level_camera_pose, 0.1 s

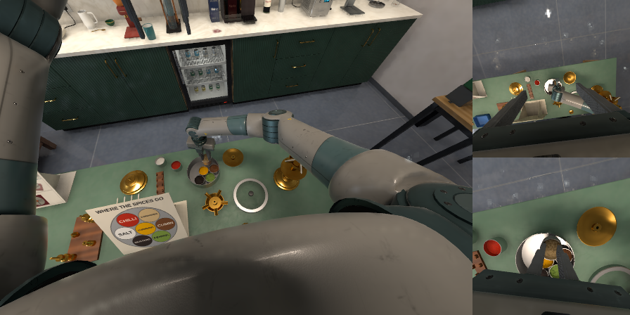R -169 774 442, 0 100 0, 99 0 -13, 28. L -218 226 577, 0 100 0, 98 0 21, 128. Base. Head -12 60. Camera 865, 0 87 50, 100 0 0
R458693360500600500599500487028 L446557394500600500598500521128 B500500500 E500500

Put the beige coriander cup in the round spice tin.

R458695360500600500599500487033
